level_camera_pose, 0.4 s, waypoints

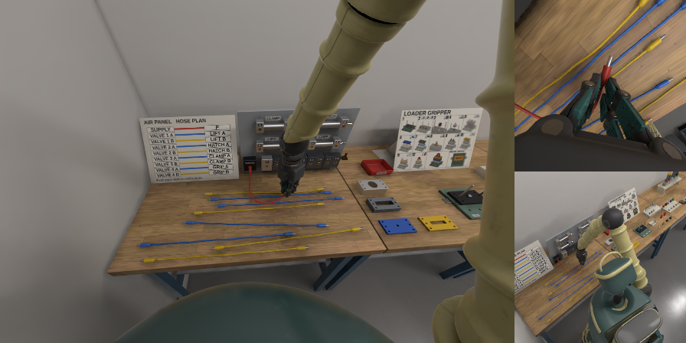R 124 512 447, 6 100 5, 62 0 -79, 12. Head 6 43. Camera 609, 0 68 73, 100 0 0
R531628362506600505562500421012 E500500

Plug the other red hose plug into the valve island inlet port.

R522628368503600509591500460000 E499500
